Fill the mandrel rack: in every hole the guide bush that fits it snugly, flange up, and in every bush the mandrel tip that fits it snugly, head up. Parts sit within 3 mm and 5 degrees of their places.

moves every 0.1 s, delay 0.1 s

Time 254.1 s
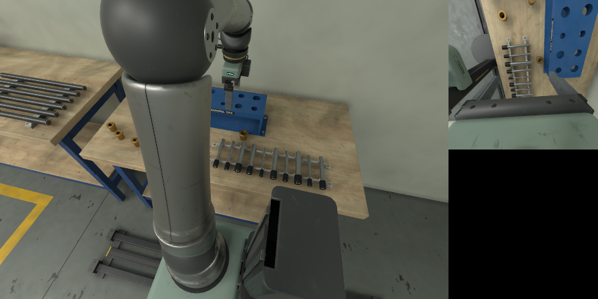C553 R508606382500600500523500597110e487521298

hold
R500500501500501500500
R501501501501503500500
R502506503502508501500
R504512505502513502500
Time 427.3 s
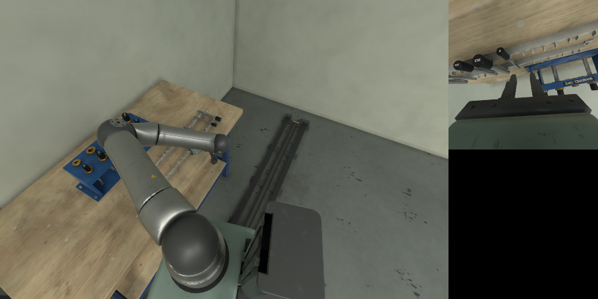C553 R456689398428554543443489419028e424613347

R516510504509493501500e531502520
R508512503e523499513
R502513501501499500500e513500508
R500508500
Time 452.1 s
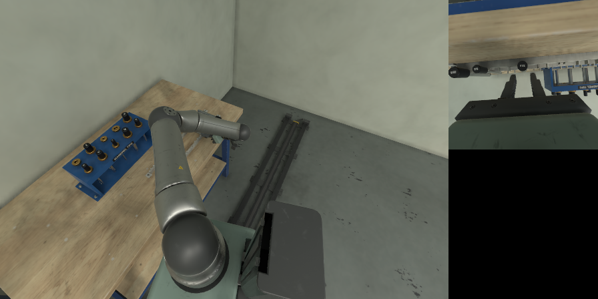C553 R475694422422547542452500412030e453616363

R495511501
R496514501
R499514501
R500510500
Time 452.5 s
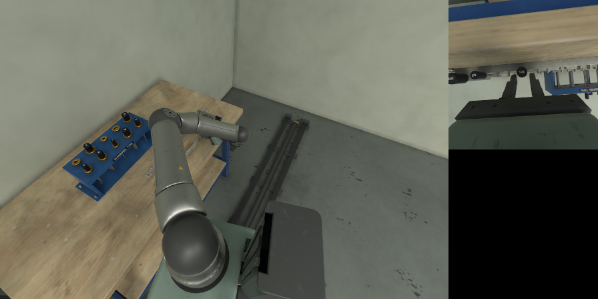C553 R473698422423547543452500413027e453619363

R500506499
hold
hold
R501500501500500500473
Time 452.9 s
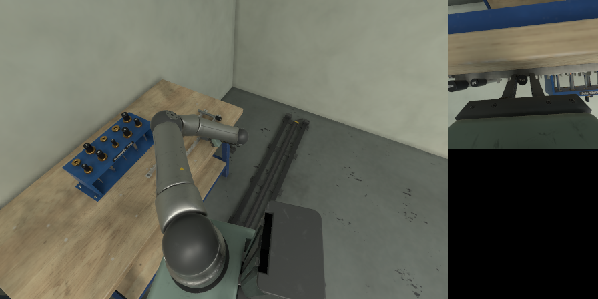C553 R473701422423547543452500413027e453621363

hold
R500500500
hold
R500498500
R500492500
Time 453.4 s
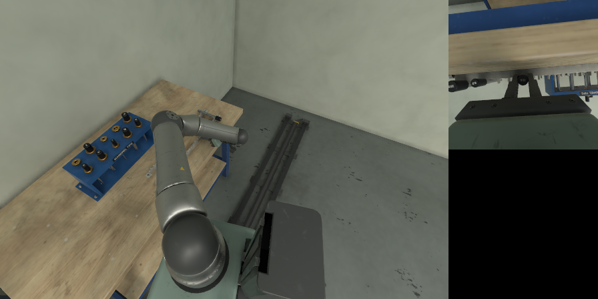C553 R473701422422546543452500412020e454621363

R499483500499500500500
R493478497497502500500
R485474494495504499500
R476469489491507498500
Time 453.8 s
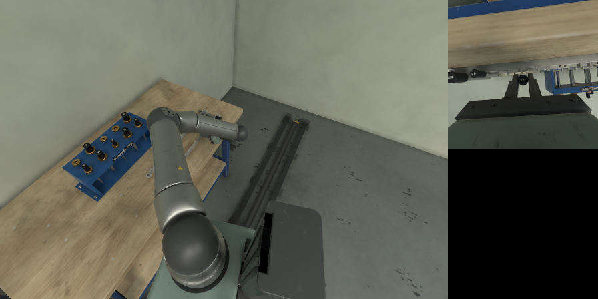C553 R472695421424548543450498413020e450616362

R469464486488509497500
R465462484487510497500
R465462484486510497500
R466462484486510497500
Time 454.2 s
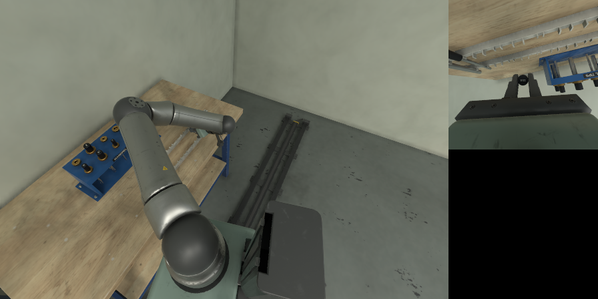C553 R460680416432559544439487422020e433597352

R465461484487510497500e467459458
R465461483487510498500e470461455
R465462484487510497500e476463453
R466462484486510497500e481465452
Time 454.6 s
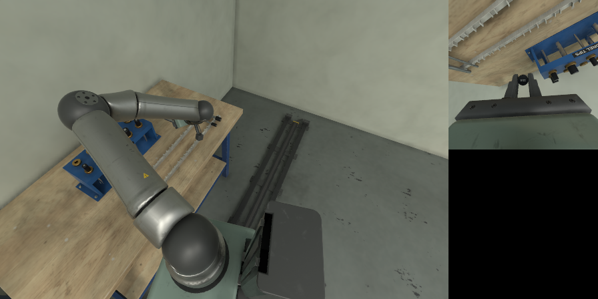C553 R445664408441571540427475436020e418579334

R465461483486510497500e485469452
R465462483487511497500e488473454
R464464483487511497500e490479457
R463469482486511497500e491486462
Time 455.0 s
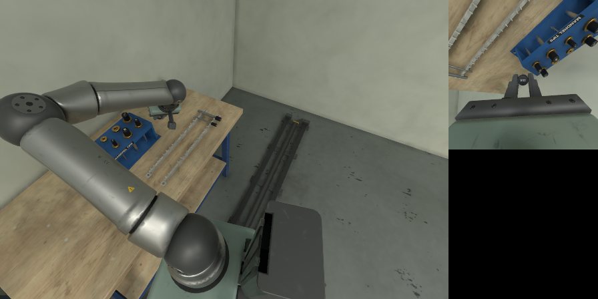C553 R429647401452581532416468455020e411565312

R462476481485511497500e492493468
R461482481485511497500e492498474
R461486481485512497500e492502479
R461488480485512497500e492504483
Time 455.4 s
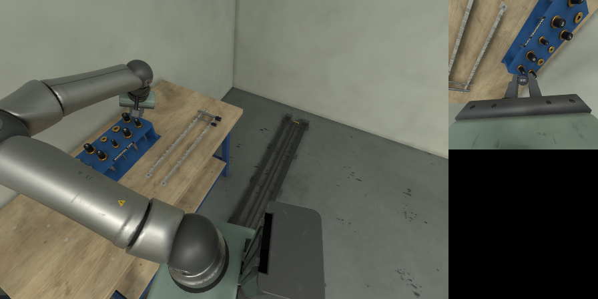C553 R413636392461590520409466478020e407561297

R461489480485512497500
R461490481485511497500
R461491480485511497500
R461492480485512497500
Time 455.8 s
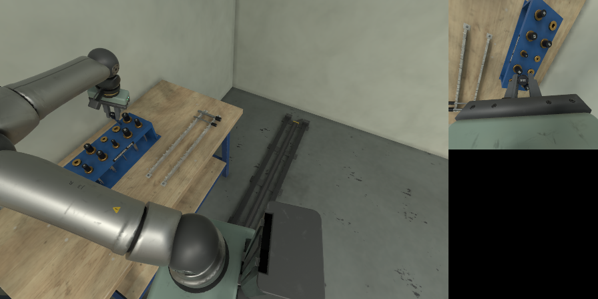C553 R396631384469595505405468502020e404563291

R461493480485512497500
R461493480485512497500e496509503
R461494480485511497500e496510505
R461496480485511497500
